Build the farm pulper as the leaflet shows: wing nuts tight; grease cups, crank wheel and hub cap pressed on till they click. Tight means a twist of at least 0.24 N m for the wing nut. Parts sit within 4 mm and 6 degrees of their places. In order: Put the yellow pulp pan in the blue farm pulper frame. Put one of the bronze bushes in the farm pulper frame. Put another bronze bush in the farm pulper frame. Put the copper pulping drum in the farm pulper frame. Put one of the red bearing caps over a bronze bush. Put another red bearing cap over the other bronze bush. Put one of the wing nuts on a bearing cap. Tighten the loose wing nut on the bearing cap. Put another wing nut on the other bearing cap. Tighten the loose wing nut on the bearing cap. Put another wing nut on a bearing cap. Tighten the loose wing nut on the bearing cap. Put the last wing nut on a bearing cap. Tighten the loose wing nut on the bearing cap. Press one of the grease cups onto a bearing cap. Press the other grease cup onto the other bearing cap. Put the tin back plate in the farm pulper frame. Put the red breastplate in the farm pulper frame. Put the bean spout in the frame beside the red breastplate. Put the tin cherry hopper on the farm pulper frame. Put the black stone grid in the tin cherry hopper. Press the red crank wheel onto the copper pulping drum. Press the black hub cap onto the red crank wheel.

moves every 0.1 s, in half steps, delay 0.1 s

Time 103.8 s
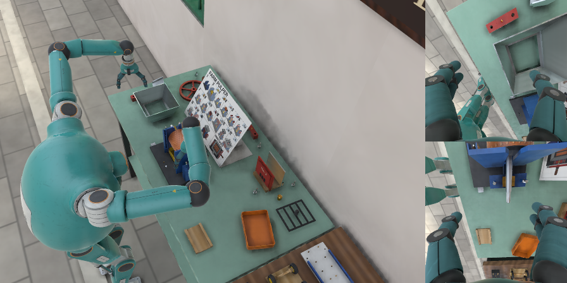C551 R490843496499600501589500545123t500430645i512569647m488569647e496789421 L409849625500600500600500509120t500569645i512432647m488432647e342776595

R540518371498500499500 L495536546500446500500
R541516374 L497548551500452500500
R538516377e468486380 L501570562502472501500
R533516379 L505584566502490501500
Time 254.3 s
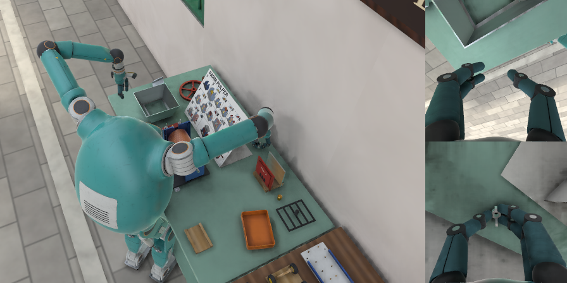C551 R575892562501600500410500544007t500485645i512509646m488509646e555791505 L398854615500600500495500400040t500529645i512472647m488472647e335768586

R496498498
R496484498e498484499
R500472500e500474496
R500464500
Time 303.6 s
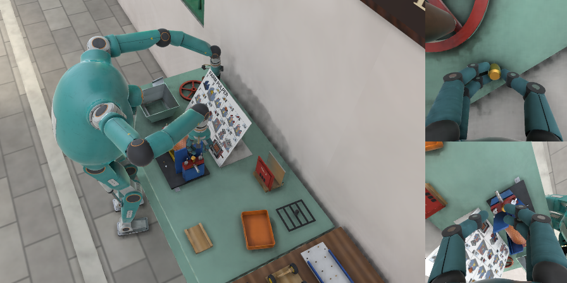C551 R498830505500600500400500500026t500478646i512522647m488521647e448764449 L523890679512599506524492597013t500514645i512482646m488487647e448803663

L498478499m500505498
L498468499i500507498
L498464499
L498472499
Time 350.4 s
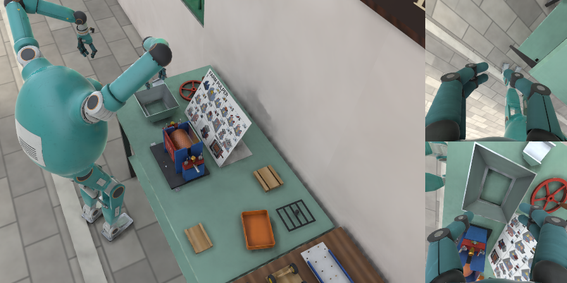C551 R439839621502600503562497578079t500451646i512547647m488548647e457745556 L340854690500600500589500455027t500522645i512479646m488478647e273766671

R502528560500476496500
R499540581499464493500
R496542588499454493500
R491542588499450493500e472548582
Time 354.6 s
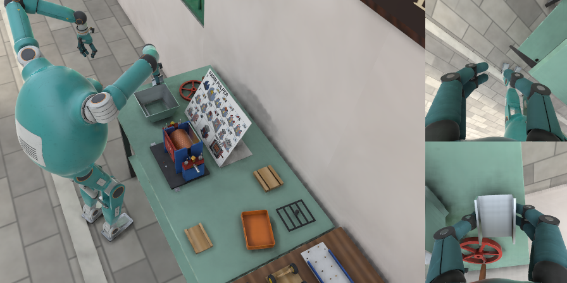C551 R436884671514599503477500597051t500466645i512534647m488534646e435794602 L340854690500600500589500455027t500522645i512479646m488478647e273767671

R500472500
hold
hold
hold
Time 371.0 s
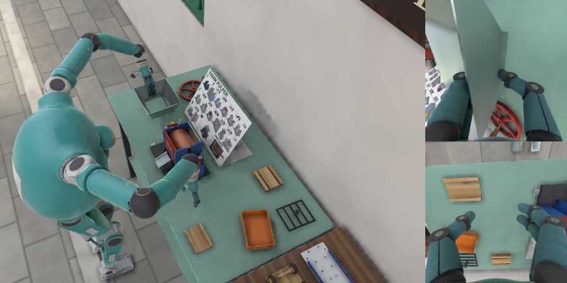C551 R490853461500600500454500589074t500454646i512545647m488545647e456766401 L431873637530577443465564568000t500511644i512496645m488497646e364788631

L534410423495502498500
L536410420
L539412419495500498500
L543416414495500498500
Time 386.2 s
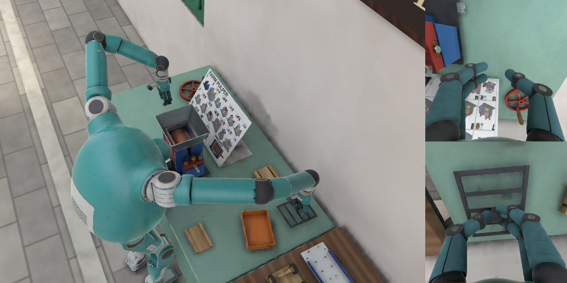C551 R609880465500600500460500592005t500484644i512508647m488504645e552789429 L452853602500600500451500587030t500524645i512478646m488477646e384763598

R459442528i500487494
R436428544
R417428553e486432483
R408432558499500502500e486440492
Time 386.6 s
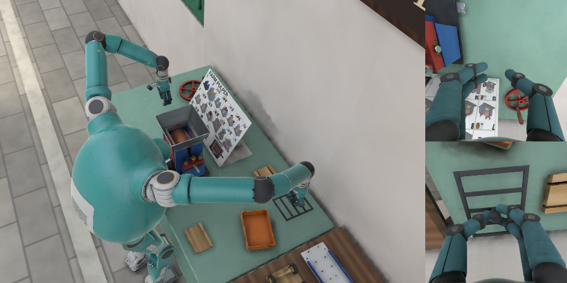C551 R601870470501600500460500592005t500484644i512508647m488504645e550780425 L452853602500600500451500587030t500524645i512478646m488477646e384763598

R404434562e486446498
R402434561e485450504
R403434560e485454509
R406432559e485456515
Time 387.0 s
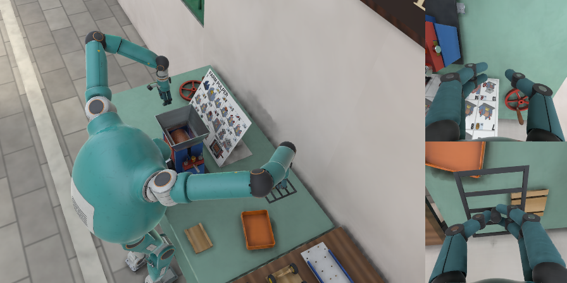C551 R581856483501600500460500592005t500485644i512508647m488504645e547768424 L452853602500600500451500587030t500524645i512478646m488477646e384763598

R405434560499496502500e485458524
R406436563499482502500e485462533
R404440567499468502500e485464539
R406436567502456501500
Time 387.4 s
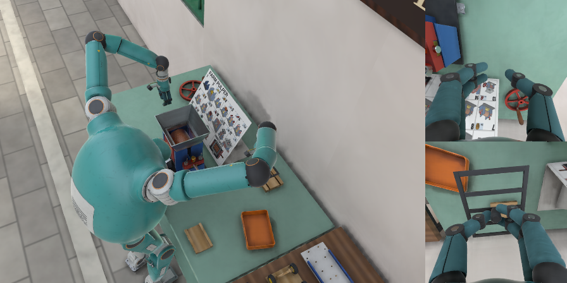C551 R561842497500600499455501589005t500485644i512508647m488504645e544759428 L452853602500600500451500587030t500524645i512478646m488477646e384763598

R407438566499448502500
R413436562500444500500i500486493m500493497
R418438560500444500500e478470549
R419440558501442503500e475472555
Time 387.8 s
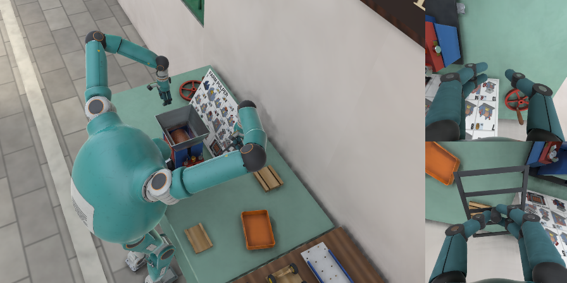C551 R541828511501600500426501567005t500485644i512508647m488504645e540752439 L452853602500600500451500587030t500524645i512478646m488477646e384763598

R417440557499442502500e474476558
R414442556500442500500e474482558
R411442557502442501500e467478558
R406452554500442500500e461478562
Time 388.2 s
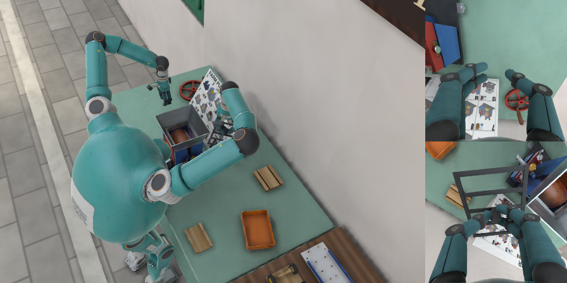C551 R523815524501600500405501530005t500485644i512508646m488504645e535747451 L452853602500600500451500587030t500524645i512478646m488477646e384763598

R398464551500442500500e463490569
R388480544500442500500e462494564
R382502533499444502500e460494561
R385528523499450502500
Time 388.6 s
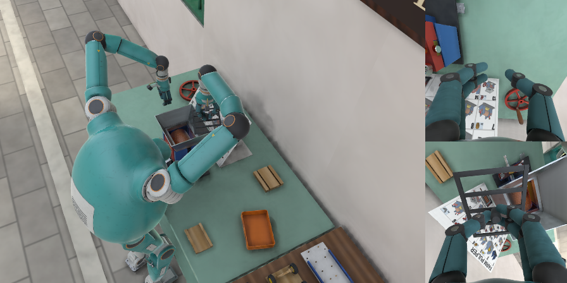C551 R502807535501600500401501487005t500485644i512508646m488504645e527744465 L452852602500600500451500587030t500524645i512478646m488477646e384763598

R395544514502458501500
R420558508502472501500
R451562502500484500500e488518532
R479540502e494512517
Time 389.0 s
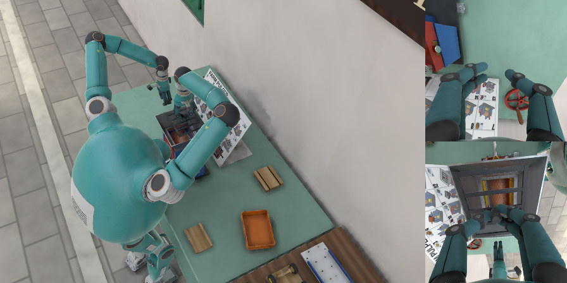C551 R479816539501600500410500457005t500485644i512508646m488504645e520746477 L452853602500600500451500587030t500524645i512478646m488477646e384763598

Re498502504
hold
hold
R500498500
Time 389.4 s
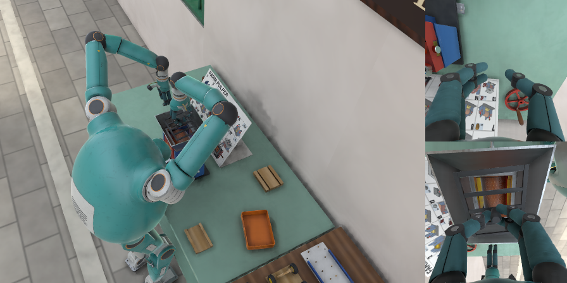C551 R477822539501600500411500455005t500485644i512508646m488504646e519748480 L452853602500600500451500587030t500524645i512478646m488477646e384763598

hold
R503502503498502504500
R507506508496508509500
R507524510496510509500
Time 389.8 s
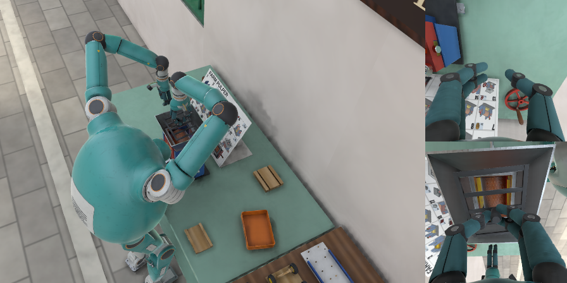C551 R477822539500600499411499455005t500485644i512508646m488504646e519748480 L452853602500600500451500587030t500524645i512478646m488477646e384763598

R502550505
R499566502i500486493m500494498e504524515
R498564499e502522514
R498550499e504520511
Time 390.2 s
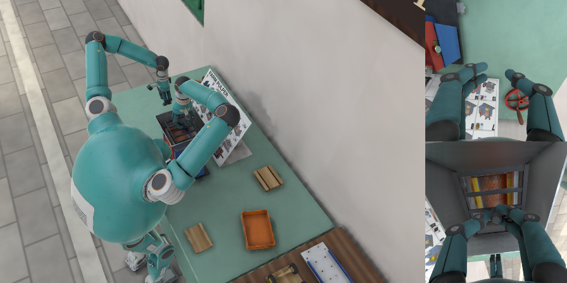C551 R478831540495600497409495459005t500485644i512508646m488504646e522754483 L452853602500600500451500587030t500524645i512478646m488477646e384763598

R501538498e505518509
R502524501e502510505
R500516500e500506504
R500510500e501506503
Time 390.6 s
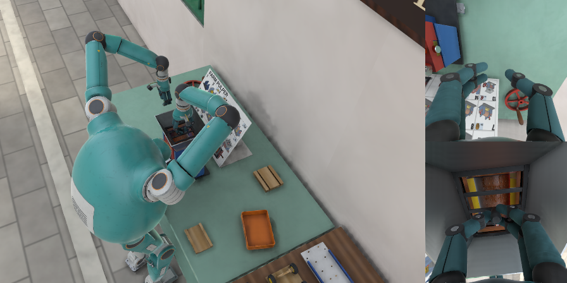C551 R478840540496600498409495459005t500484644i512508646m488504646e522757485 L452853602500600500451500587030t500524645i512478646m488477646e384763598

R500504500e500502500
hold
hold
hold
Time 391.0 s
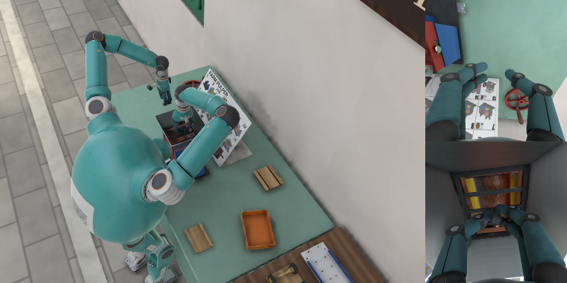C551 R478841540496600498409495459004t500484644i512508646m488504646e522757485 L452853602500600500451500587030t500524645i512478646m488477646e384763598

Rt500506498i500493497m500497499
Rt500501500i500500501m500500501
Rt500498500i500501500m500502500
Rt500497500i500503500m500503500
Rt500496499i500503499m500504499
Rt500492500i500512499m500514500
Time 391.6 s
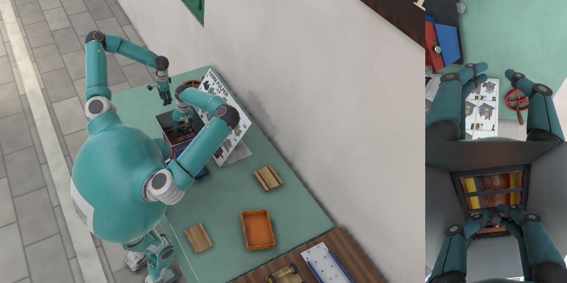C551 R477841540495600498409495459008t500482645i512510647m488505646e522758485 L452853602500600500451500587030t500524645i512478646m488477646e384763598

Rt500488500i500518499m500523500
R500500500t500492501i500514500m500520500
Rt500498501m500511501
Ri500502501m500502501
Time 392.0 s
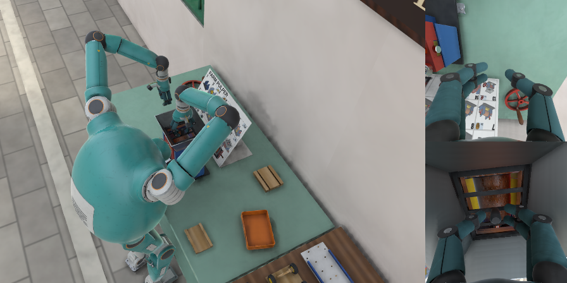C551 R478841540496600498409495459035t500472645i512524646m488524646e522758485 L452853602500600500451500587030t500524645i512478646m488477646e384763598

Rt500501500
Rm500499500
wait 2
R502482501t500492500i500508500m500508500
R501460503t500490500i500510500m500510500
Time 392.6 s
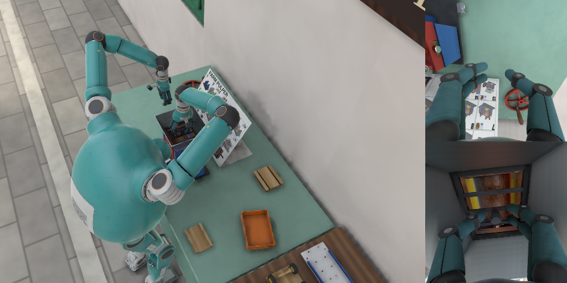C551 R478841540496600498409495459036t500473645i512526647m488526647e522758485 L452853602500600500451500587030t500524645i512478646m488477646e384763598

R501434503
R500422500e491462481
R498428499
R501442498
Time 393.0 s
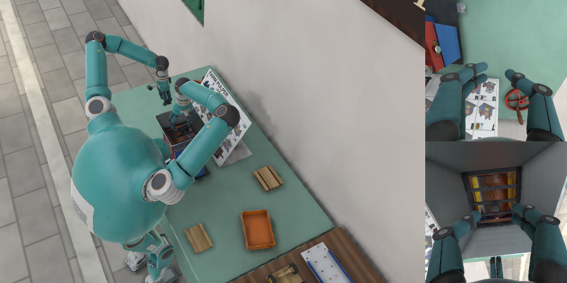C551 R478829541496600498409495459055t500463645i512535647m488535647e521752482 L452853602500600500451500587030t500524645i512478646m488477646e384763598

R502438496
R503434499e492474483
R502454501e492480490
hold
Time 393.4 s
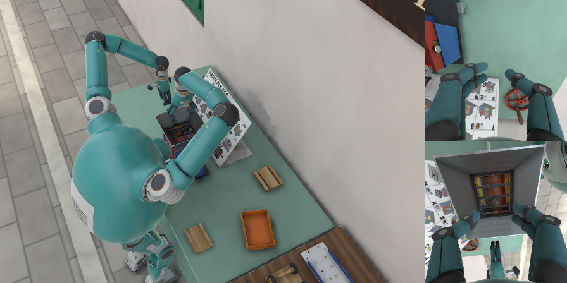C551 R478815540495600498409495459056t500463645i512536647m488536647e520747479 L452853602500600500451500587030t500524645i512478646m488477646e384763598

R500500500
hold
hold
B500501501
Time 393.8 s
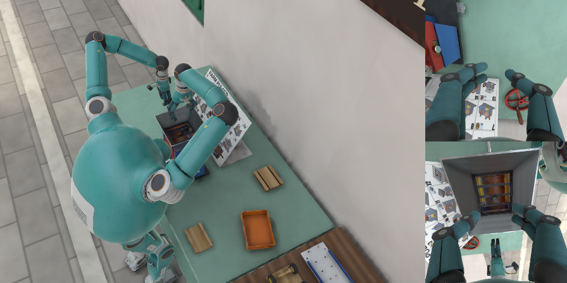C551 R478813540496600498409495459056t500463645i512536647m488536647e519746478 L452853602500600500451500587030t500524645i512478646m488477646e384763598

B501502502
B502503502
B503504503
B503506505
